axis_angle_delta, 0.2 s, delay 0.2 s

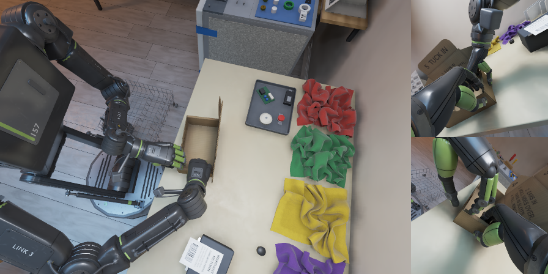R 498 -50 831, -1 9 -100, 0 100 9, 4, tips 16 37 123, 21 56 124, 4 57 123, -12 57 119, -27 58 109. L 429 -44 874, 38 -3 -92, -92 1 -38, 24, tips 15 -27 125, 21 -66 126, 4 -67 126, -12 -67 122, -27 -69 109. Base. Camera 565 -213 1615, -6 37 -93, 99 12 -1

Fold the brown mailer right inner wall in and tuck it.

right position: -0.1 0.0 -0.4; rotation: -0.36 0.54 -0.76 0.3; gripper: 0.0; thumb: 0.0 0.6 -0.1; index: 0.0 -0.3 0.0; middle: 0.0 0.2 0.1; ring: 0.0 0.0 0.1; little: 0.0 0.1 0.0
left position: 0.0 0.0 -1.6; rotation: -0.10 -0.01 -0.99 0.3; gripper: 2.4; thumb: 0.0 0.0 0.0; index: 0.1 0.0 0.0; middle: 0.0 0.0 0.0; ring: 0.0 0.0 0.0; little: 0.0 0.0 0.0
base: 0.0 0.0 0.0
